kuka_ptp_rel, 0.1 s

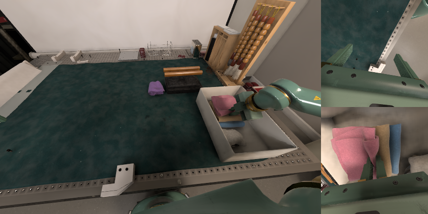R joints 111 98 -114 131 -137 74 -64, 406 -426 875, 38 -3 -92, -91 12 -39, 9. L joints 124 84 -93 122 148 -129 -3, 387 393 1033, 5 0 -100, -100 -1 -5, 106. Torso joints 259. Base. Camera 175 -17 1289, 63 -15 -76, -22 -97 0

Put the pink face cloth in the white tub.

R: PTP_REL {A1 -0.07, A2 0.46, A3 0.21, A4 0.56, A5 -0.12, A6 0.39, A7 -0.12}
R: GRIP(23.4)
